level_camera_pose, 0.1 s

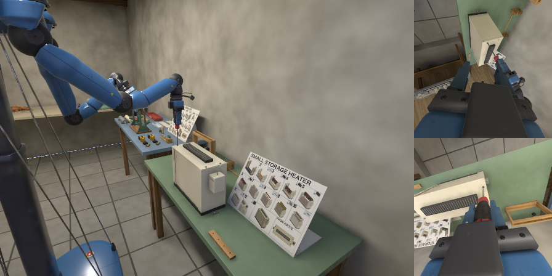R -165 308 1190, 0 100 0, -46 0 89, 33. L -391 244 1270, 64 71 -28, 75 -51 43, 58. Base. Camera 708, 0 32 95, 100 0 0
R459577547500600500454500589033 L402561568564571472575449543058 B500500500

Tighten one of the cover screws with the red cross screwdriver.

R459578547500600500469500595000
